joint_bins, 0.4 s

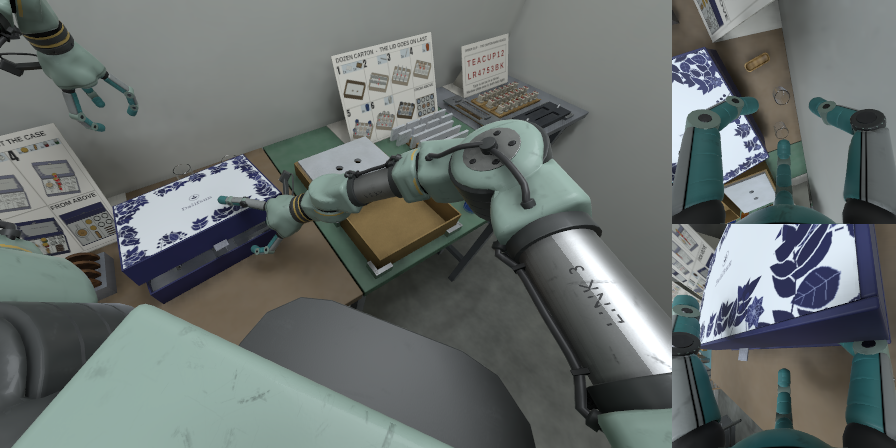R joints 93 -21 -129 74 -160 -10 85, 375 352 94, -15 79 -60, 10 -59 -80, 116, tips 0 -99 138, 40 28 147, -44 26 147. L joints 111 79 -94 66 -142 117 17, 426 715 282, 15 21 -97, 30 92 25, 65, tips 0 40 146, 35 -20 146, -35 -21 146. Torso joints 377. Base. Head 22 52. Camera 94 33 603, 56 22 -80, 37 -93 0

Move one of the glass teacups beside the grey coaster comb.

128 128 128 128 128 128 128 208 128 128 128 128 128 128 128 128 128 99 115 137 107 147 106 189 118 128 128 128 128 128 128 128 128 128 128 128 128 128 128 128
